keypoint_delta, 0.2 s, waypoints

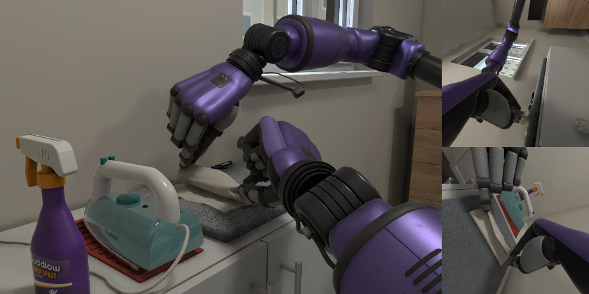R -80 218 928, -42 86 28, -56 0 -83, 0, tips 26 71 218, 29 93 220, 11 79 110, -17 75 98, -39 74 89. L 55 239 780, -55 46 69, -37 61 -70, 0, tips 26 -70 216, 30 -92 217, 11 -79 110, -18 -75 98, -39 -73 89. Camera 1112, 0 20 98, 100 1 0

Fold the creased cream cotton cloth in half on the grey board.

R488492501516505505514505507t504528490i505472489m500500500r500500500l501500500 L503495502501500500501500500t503478492i503519492m500501501r500500499l501500500
